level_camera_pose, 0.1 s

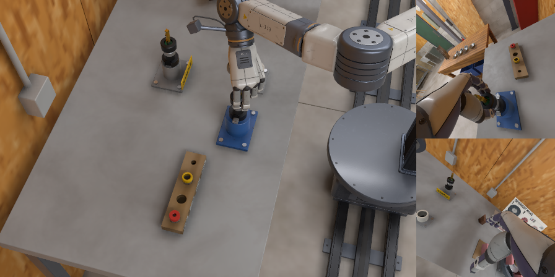R 214 886 1122, 0 100 0, -97 0 26, 96, tips 15 -12 123, 21 106 124, 4 106 125, -13 107 122, -28 104 102. L 49 1037 752, 0 100 0, -17 0 99, 36, tips 15 -20 125, 24 -70 126, 7 -71 126, -10 -40 66, -22 -39 59. Camera 1184, -2 85 52, 100 2 0
R554722530500600500403500526096t500500500i500500500m500500500r500500500l500500500 L512759438500600500483500599036t500500500i500500500m500500500r500500500l500500500

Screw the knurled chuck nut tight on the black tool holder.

R553722530 L512759438500600500537500593020t502473492i498508497m499508496r500500497l501500498
